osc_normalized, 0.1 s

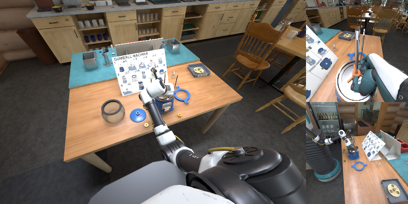R 558 -346 163, 56 -5 -83, -10 -99 -1, 11, tips 17 27 107, 18 62 108, 6 45 65, -10 43 57, -22 41 52. Base. Head -25 48. Camera 84 -36 711, 57 -28 -77, -42 -91 2

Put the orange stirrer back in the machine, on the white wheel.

[0.000, 0.000, 0.000, 0.000, 0.000, 0.000, 0.80, 0.000, -0.006, 0.003, -0.002, 0.010, 0.007, 0.000, 0.000, 0.000, 0.000, 0.000, 0.000, 0.000, 0.000, 0.000, 0.000, 0.000, 0.000, 0.000, 0.000]
